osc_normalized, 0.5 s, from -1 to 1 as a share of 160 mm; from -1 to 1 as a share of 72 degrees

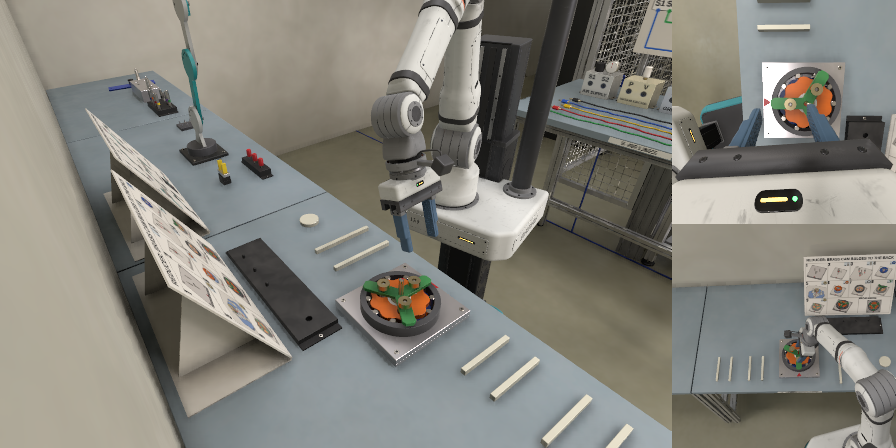R 480 142 164, 6 30 -95, 99 -17 1, 60. Camera 1033 437 619, -61 -55 -56, -65 76 -4

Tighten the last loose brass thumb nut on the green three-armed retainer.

[-0.074, -0.024, 0.305, 0.253, -0.051, -0.037, -0.10]
